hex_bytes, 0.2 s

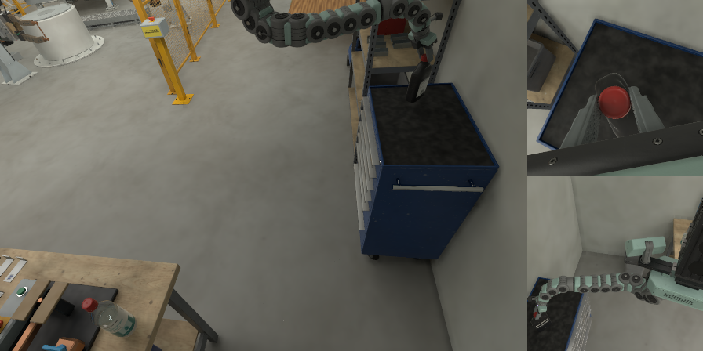R 678 695 1320, 44 88 21, 44 0 -90, 39. Base. Camera 976, -10 73 68, 99 14 0

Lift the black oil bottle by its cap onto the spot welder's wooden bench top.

800800800800800800FE57F27E07E9
